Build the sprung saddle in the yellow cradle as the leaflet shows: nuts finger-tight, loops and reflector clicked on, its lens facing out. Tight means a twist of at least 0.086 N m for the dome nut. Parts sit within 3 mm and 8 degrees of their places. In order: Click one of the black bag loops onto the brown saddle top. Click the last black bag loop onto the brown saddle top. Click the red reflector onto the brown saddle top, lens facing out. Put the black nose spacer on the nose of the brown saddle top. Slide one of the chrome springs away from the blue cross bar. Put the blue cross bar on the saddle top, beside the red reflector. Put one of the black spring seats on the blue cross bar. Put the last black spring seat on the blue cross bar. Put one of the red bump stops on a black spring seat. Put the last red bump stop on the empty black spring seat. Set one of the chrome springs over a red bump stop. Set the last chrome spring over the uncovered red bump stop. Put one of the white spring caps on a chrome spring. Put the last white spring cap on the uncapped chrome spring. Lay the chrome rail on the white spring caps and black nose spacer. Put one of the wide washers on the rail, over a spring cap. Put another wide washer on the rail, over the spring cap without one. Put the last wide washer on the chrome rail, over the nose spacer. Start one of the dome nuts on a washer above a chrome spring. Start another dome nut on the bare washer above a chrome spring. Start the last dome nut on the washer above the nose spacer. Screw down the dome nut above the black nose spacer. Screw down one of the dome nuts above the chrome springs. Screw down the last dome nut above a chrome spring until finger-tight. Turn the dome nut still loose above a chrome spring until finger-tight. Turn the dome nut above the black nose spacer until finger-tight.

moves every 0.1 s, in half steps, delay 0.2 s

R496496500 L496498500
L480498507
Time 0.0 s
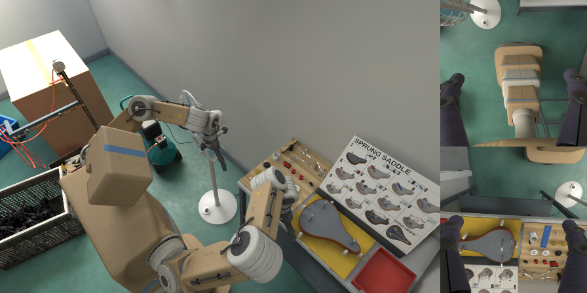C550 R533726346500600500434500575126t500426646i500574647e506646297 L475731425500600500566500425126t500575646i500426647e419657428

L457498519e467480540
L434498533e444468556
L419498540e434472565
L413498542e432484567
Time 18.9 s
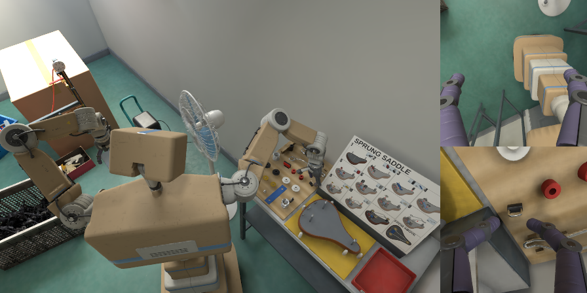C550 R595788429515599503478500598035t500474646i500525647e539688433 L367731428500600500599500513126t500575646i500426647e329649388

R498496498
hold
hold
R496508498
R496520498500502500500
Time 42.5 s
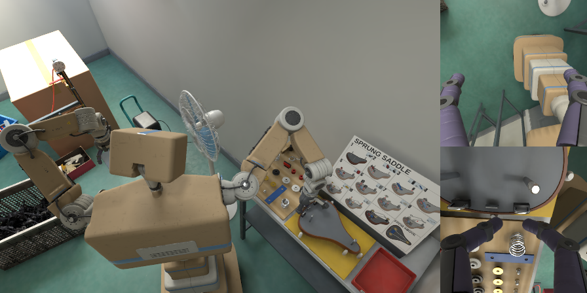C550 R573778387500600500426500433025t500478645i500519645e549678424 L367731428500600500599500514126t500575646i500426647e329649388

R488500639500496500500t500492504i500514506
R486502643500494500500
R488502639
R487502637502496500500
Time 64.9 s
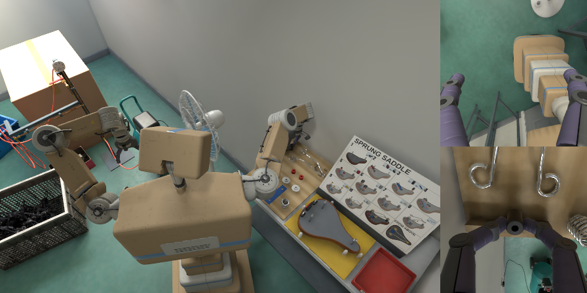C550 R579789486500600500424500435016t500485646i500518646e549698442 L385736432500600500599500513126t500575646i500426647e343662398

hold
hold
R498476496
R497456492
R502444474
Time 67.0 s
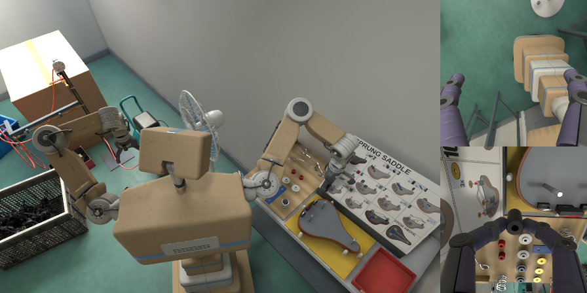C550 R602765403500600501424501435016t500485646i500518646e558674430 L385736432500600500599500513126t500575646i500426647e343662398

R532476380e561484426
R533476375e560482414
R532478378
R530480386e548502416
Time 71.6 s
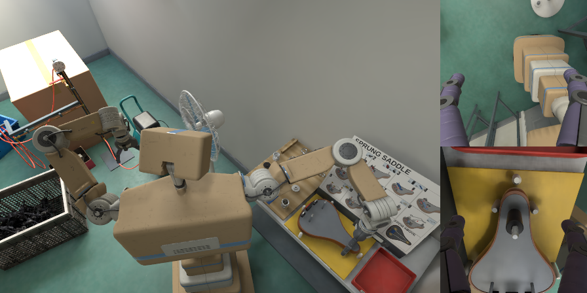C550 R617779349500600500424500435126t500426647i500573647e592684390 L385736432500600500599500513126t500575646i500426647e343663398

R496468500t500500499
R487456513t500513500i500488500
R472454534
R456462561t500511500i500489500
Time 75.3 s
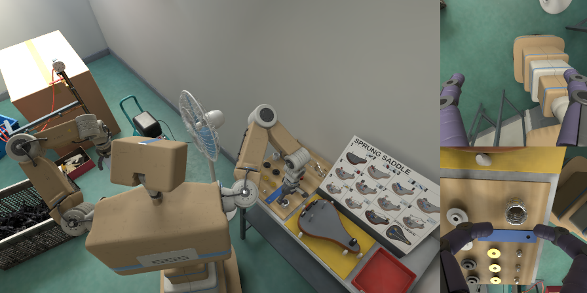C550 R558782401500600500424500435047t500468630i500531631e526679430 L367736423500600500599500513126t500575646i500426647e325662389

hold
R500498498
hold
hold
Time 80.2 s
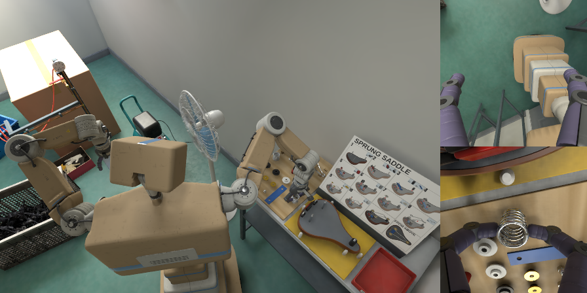C550 R570794407500600500410500456031t500475630i500523630e535690430 L366736423500600500599500513126t500575646i500426647e325662389

hold
hold
Rt500501499i500498500
Rt500499500i500499500
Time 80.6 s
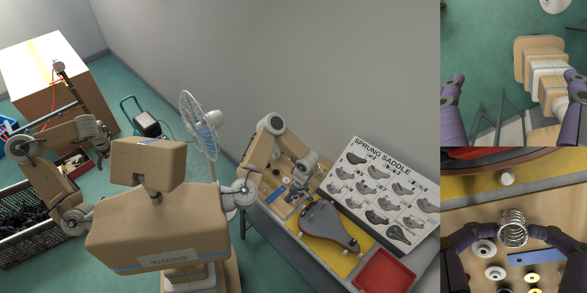C550 R570794407500600500410500456031t500475630i500523630e535691430 L366736423500600500599500513126t500575646i500426647e325662389

Rt500498500i500502500
Rt500496501i500504500
Rt500494501i500508500
Rt500496500i500506500
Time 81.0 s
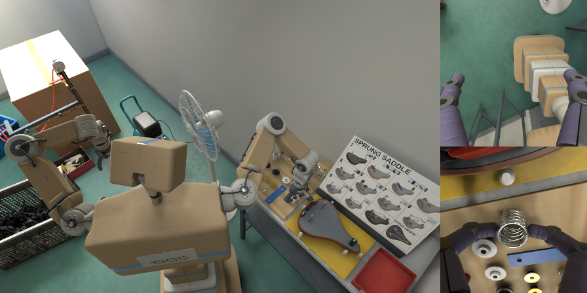C550 R570794407500600500410500456033t500474630i500523631e535691430 L366736423500600500599500513126t500575646i500426647e325662389

hold
hold
R500486498
R500468498
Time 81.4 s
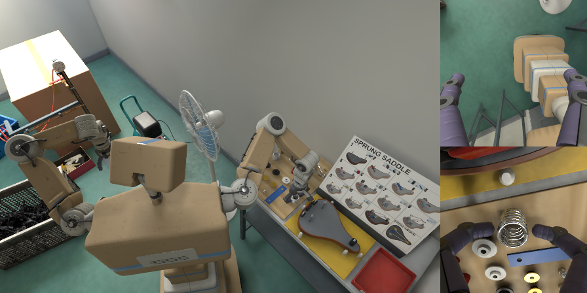C550 R570794407500600500410500456044t500469631i500530631e535691430 L366736423500600500599500513126t500575646i500426647e325662389

R492454501500512500500
R480446503498530500500
R469456510500554500500t500499501i500498500
R455480517500578500500t500500501i500496499
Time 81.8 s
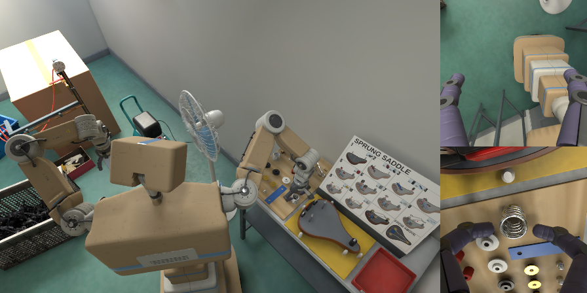C550 R569789407500600501409500459045t500469630i500530631e533687430 L366736423500600500599500513126t500575646i500426647e325662389

R447498520500592502500t500499500i500498499e456482507
R445504520500594502500t500502499i500497499e454484507
R445504520500596500500t500500499i500500501
R447504520500592500500t500502500i500502501
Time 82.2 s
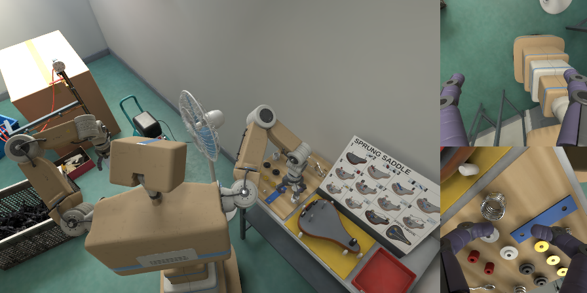C550 R561784410500600500400500509043t500468631i500528630e524680431 L366737423500600500599500513126t500575646i500426647e325662389

R455514515500576500500t500501500
R470530508500552502500
R484538505500530502500
R494532500500514500500
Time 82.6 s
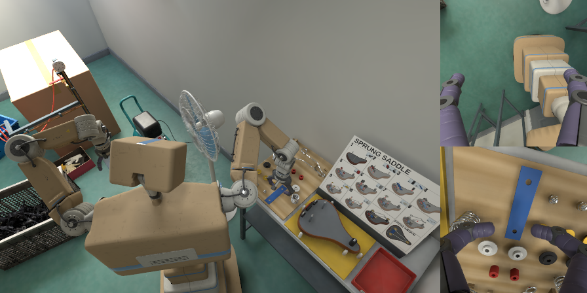C550 R550786415501600500426501567042t500470630i500529631e514680433 L366736423500600500599500513126t500575646i500426647e325662389

R498520498
R500506498502500500500
hold
hold
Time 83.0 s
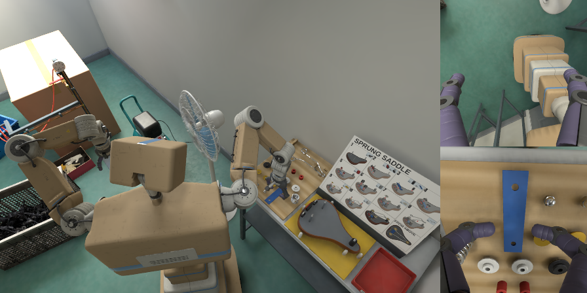C550 R548793416500600500437501577043t500470630i500529631e514685434 L366736423500600500599500513126t500575646i500426647e325662389

hold
R498514498
R498530498
R500532500
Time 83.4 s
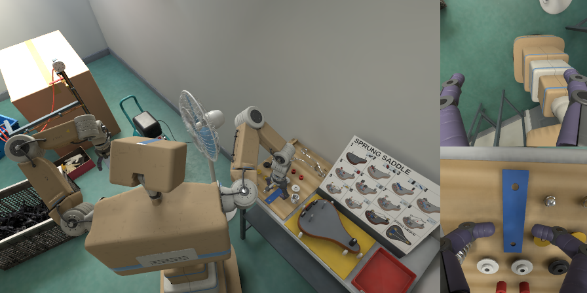C550 R548794416500600500436500577043t500470630i500529631e515686434 L366736423500600500599500513126t500575646i500426647e325662389

R500524498
R500512496
hold
hold
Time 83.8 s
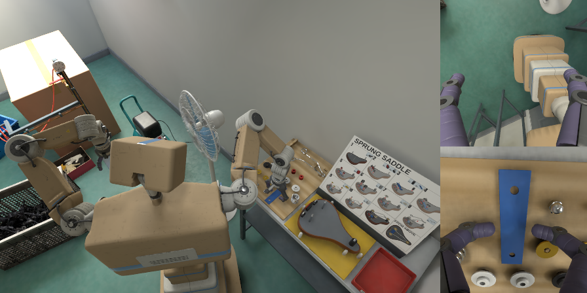C550 R548800416500600500436500577043t500470630i500529631e516692436 L366736423500600500599500513126t500575646i500426647e325663389

Rt500506500i500495500
hold
hold
Rt500503500i500495500
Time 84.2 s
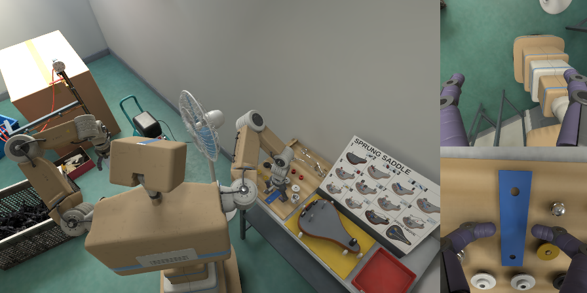C550 R548801416500600500436500577038t500473630i500527630e516692436 L366736423500600500599500513126t500575646i500426647e325662389

hold
Rt500502500i500496500
Rt500502500i500496500
Rt500503500i500501500
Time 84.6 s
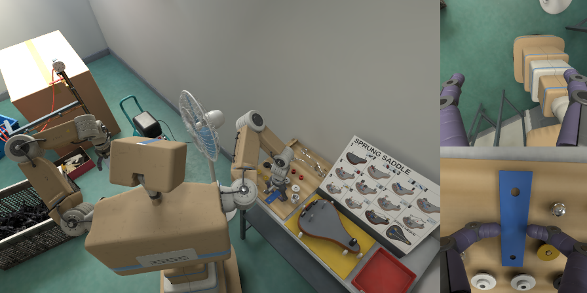C550 R548801416500600500436500577029t500477630i500522630e516692436 L366736423500600500599500513126t500575646i500426647e325662389

R500498498t500499500i500498500
Rt500501499i500495498
hold
R500496498t500503499i500494498
R500494498
R500494498
R500492498t500504499i500494498
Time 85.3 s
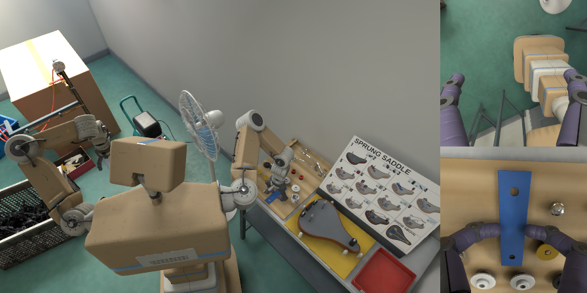C550 R548800416500600500436500577026t500477629i500520630e516692436 L366737423500600500599500513126t500575646i500426647e325662389

R500488498
R500484498t500505498i500493497
Rt500506497i500491496
hold
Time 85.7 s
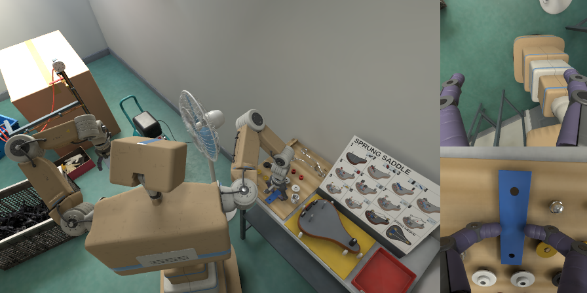C550 R548799416500600500436500577026t500478630i500520630e515691436 L366736423500600500599500513126t500575646i500426647e325662389

R500496498
hold
R500492498
R502476496
R505456492
R521442479
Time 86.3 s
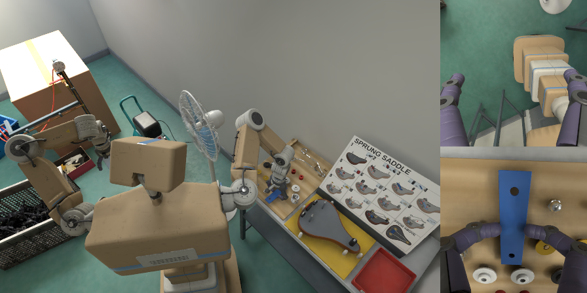C550 R548798416500600500436500577026t500478630i500520630e515690435 L366736423500600500599500513126t500575646i500426647e325662389

R540436463e537448477
R557438448500498500500e554450470
R566440441e560458466
R570442437e560462464
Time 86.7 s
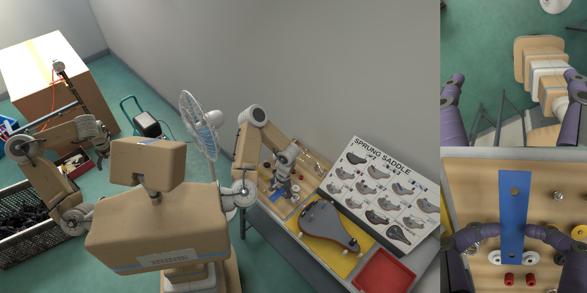C550 R553787412500600501436500577026t500478630i500520630e519680432 L366737423500600500599500513126t500575646i500426647e325662389

R570440437500500498500e555466462
R570442437e551470460
R570442437e547470459
R568444439
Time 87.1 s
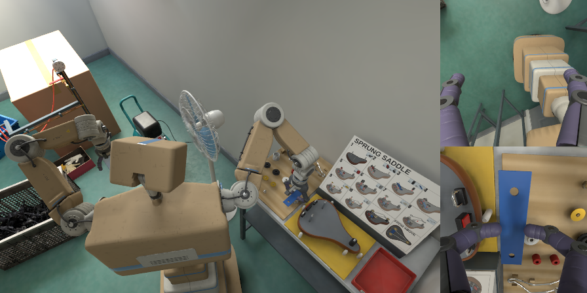C550 R567775399501600501435500576026t500478630i500520630e533672424 L366736423500600500599500513126t500575646i500426647e325662389

R566448441500500498500
R551474452
R537500461
R523516478
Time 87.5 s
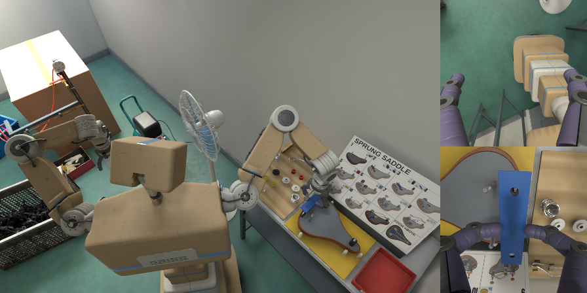C550 R582764387501600501435500576026t500478630i500520630e543666414 L366736423500600500599500513126t500575646i500426647e325662389

R508520493
R498512498
hold
R498496498500498498500
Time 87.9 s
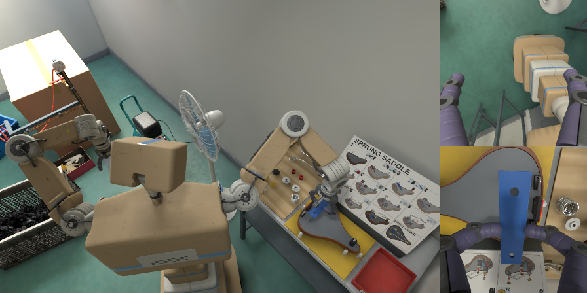C550 R588766382501600501435500576026t500478630i500520630e550669410 L366736423500600500599500513126t500575646i500426647e325663389

hold
hold
hold
R496496498502500498500
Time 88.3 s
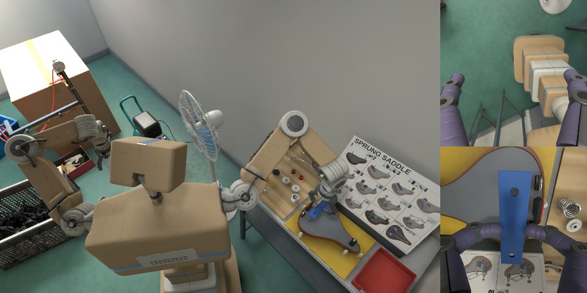C550 R588767382502600500435501576026t500478630i500520630e550669410 L366736423500600500599500513126t500575646i500426647e325662389

R494496498
R494498498
R496500498500500498500
R498504498
R498504498
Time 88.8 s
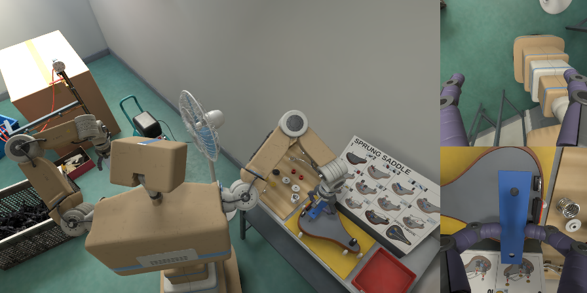C550 R587767382503600501435501576026t500478630i500520630e549669411 L366736423500600500599500513126t500575646i500426647e325662389

R498504498
R498504498
R498504498
R500502498
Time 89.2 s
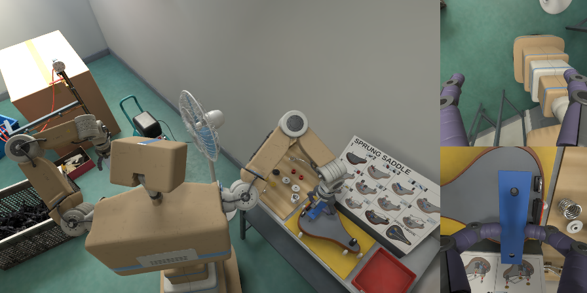C550 R587769382504600501435502576026t500478630i500520630e549670411 L366736423500600500599500513126t500575646i500426647e325662389

hold
R498496496
hold
R498498498
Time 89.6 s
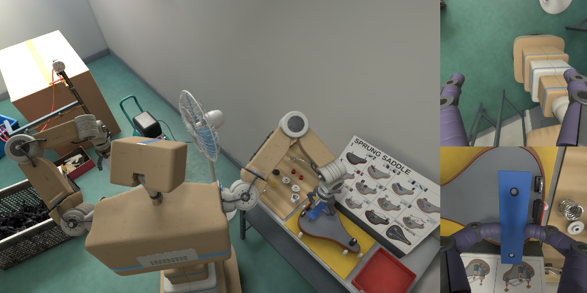C550 R587770382504600501435502576026t500478630i500520630e550671411 L366736423500600500599500513126t500575646i500426647e325662389

R498510498
R498522496
R500530496
R500530498
R498520498
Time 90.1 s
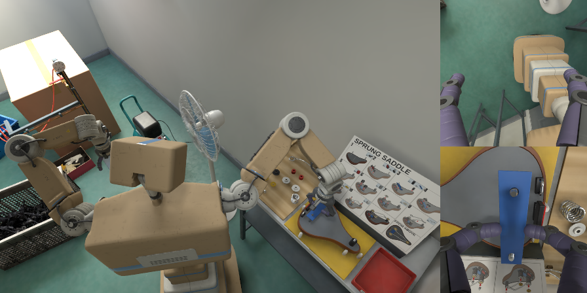C550 R587773382503600501435502576026t500478630i500520630e551672411 L366736423500600500599500513126t500575646i500426647e325662389

R498510498
R498502498
hold
hold
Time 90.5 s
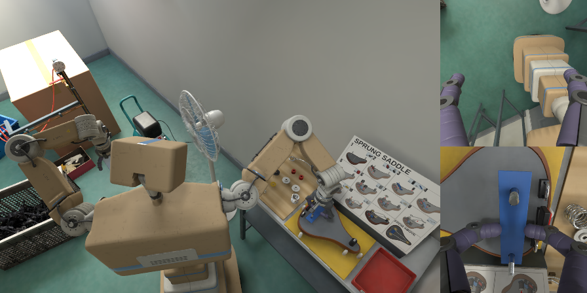C550 R587778382504600501435502576026t500478630i500520630e553675411 L366736423500600500599500513126t500575646i500426647e325662389

R498498498t500505497i500493497
Rt500502499i500498499
Rt500499500i500501500
Rt500496500i500503500
Rt500494500i500506500
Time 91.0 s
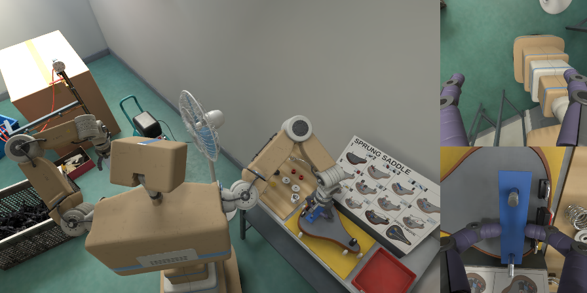C550 R587779382504600501435502576026t500478630i500520630e553676411 L366736423500600500599500513126t500575646i500426647e325662389

Rt500494500i500507500
Rt500497500
hold
hold
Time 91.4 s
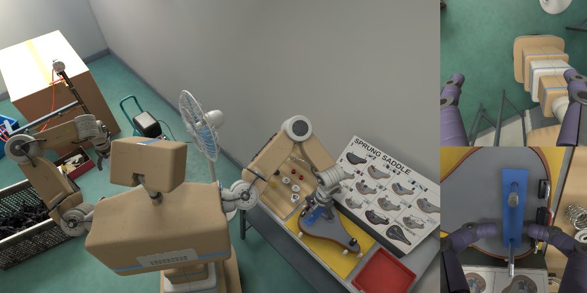C550 R587779382504600501435502576036t500472630i500525630e553675411 L366736423500600500599500513126t500575646i500426647e325662389

hold
R498494496
R498476498
R498460502
R489452517500494500500
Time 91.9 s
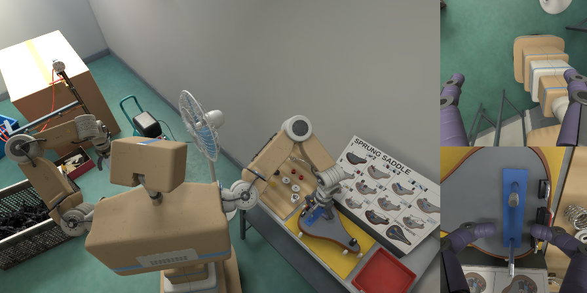C550 R587778382504600501435502576040t500471630i500528630e553675411 L366736423500600500599500513126t500575646i500426647e325662389

R478456536500486500500t500497500i500503500
R461480567500476502500
R448508594498468502500i500503500
R441522608498462502500
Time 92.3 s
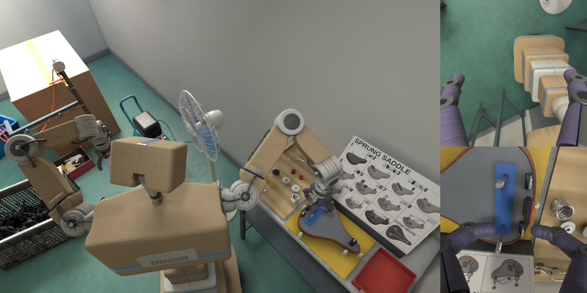C550 R585770386504600501431502572041t500471630i500528630e547670414 L366736423500600500599500513126t500575646i500426647e325662389

R440526612498460502500
R438526613500460502500
R436526613500460502500
R438524613500460502500e432518527
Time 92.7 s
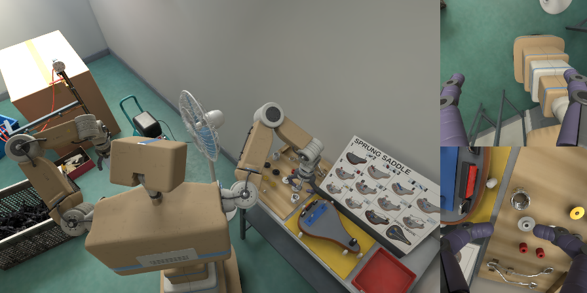C550 R572775412502600500413502549046t500468630i500531630e531672425 L366737423500600500599500513126t500575646i500426647e325662389

R440524610500462502500
R447522600502466502500
R454524585502470502500
R466534560502478502500
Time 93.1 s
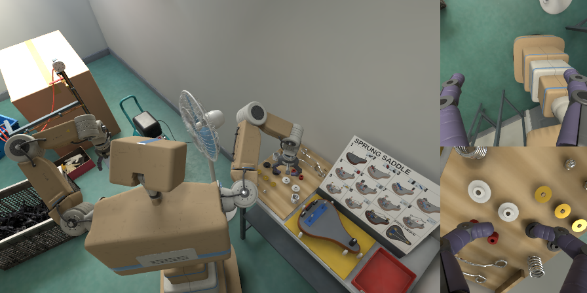C550 R559781436501600499402501522046t500468630i500531630e516677431 L366736423500600500599500513126t500575646i500426647e325662389

R479542538502486500500
R491536517502494500500
R496526504
R500512496
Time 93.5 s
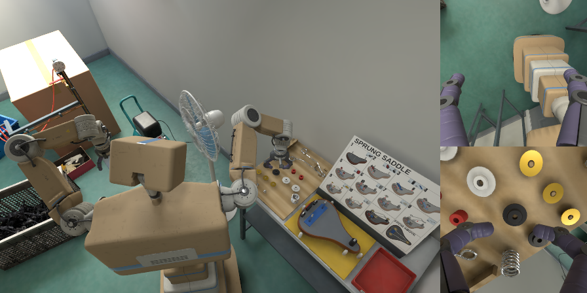C550 R553789448500600499400500507046t500468630i500531630e511684434 L366736423500600500599500513126t500575646i500426647e325662389

hold
hold
R500496498
R500500498
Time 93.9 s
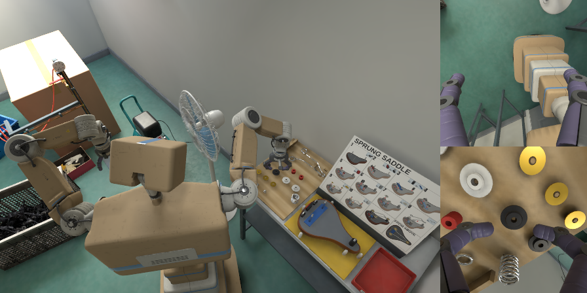C550 R553792448500600500400500507046t500468630i500531630e512687435 L366736423500600500599500513126t500575646i500426647e325662389

R500514498
R500526498
R498530498
R498524500
R500512498
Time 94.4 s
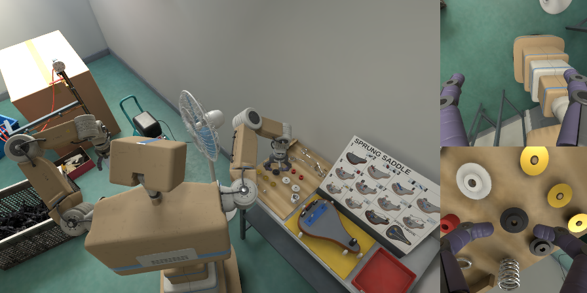C550 R553794448500600500400500508046t500468630i500531630e513689436 L366736423500600500599500513126t500575646i500426647e325662389

hold
hold
Rt500503500i500495500
hold
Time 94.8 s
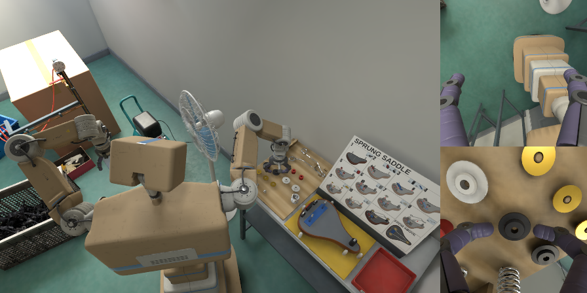C550 R553799448500600500400500508046t500468630i500531630e513692436 L366736423500600500599500513126t500575646i500426647e325662389

Rt500505500i500495500
Rt500506500i500495500
Ri500495500
Rt500499500i500499500
Rt500501499i500496498
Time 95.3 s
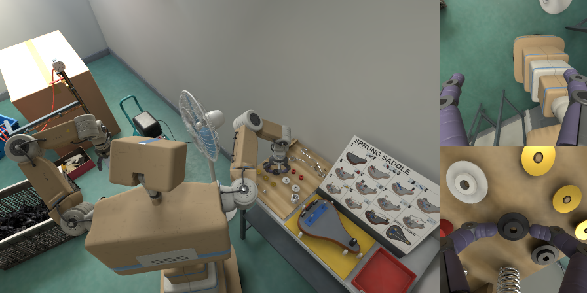C550 R553799448500600500400500508036t500473630i500526631e513692436 L366736423500600500599500513126t500575646i500426647e325662389

Rt500502498i500495497
Rt500504499i500494498
Rt500503499
R500496498
R500492498
R500490498t500504499
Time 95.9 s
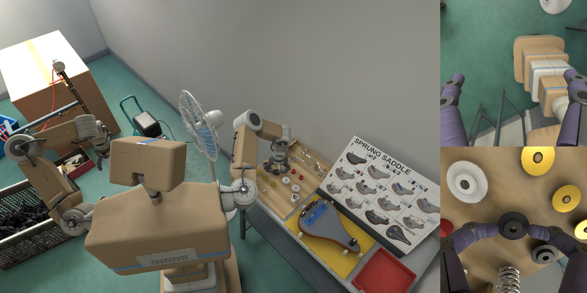C550 R553799448500600500400500508034t500474630i500524630e513692436 L366736423500600500599500513126t500575646i500426647e325662389

R498488498i500493498
R498486498t500505498i500492497
R500488498
Rt500507497i500490496
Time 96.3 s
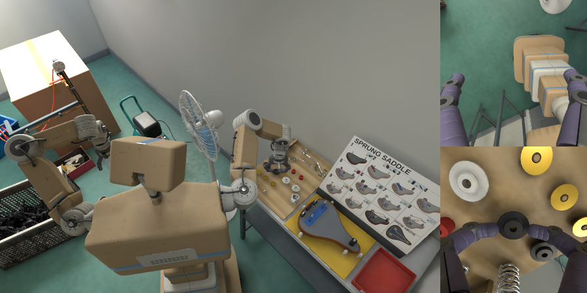C550 R553797448500600500400500508033t500474630i500524630e513691436 L366736423500600500599500513126t500575646i500426647e325662389

hold
hold
R502478494500498500500
R505458488500496500500
R518448471500490500500
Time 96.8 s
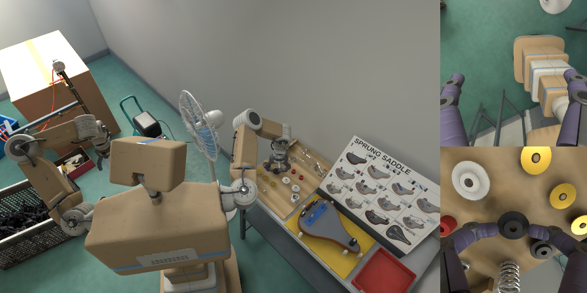C550 R553796448500600500400500508033t500474630i500524630e513690436 L366736423500600500599500513126t500575646i500426647e325662389

R535444449500482500500
R553446428500472500500
R564452413500466500500
R570454405498464500500
